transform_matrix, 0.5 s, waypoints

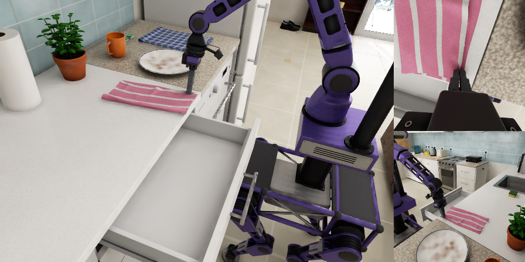R 507 124 927, 6 14 -99, 17 -98 -13, 2. Camera 191 965 1462, 24 -74 -63, -93 -35 6
matrix: 0.984 0.171 0.056 0.507 0.161 -0.976 0.145 0.124 0.080 -0.133 -0.988 0.927; gripper: 0.002

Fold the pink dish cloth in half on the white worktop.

matrix: 0.984 0.170 0.053 0.506 0.155 -0.965 0.213 0.123 0.087 -0.201 -0.976 0.931; gripper: 0.000
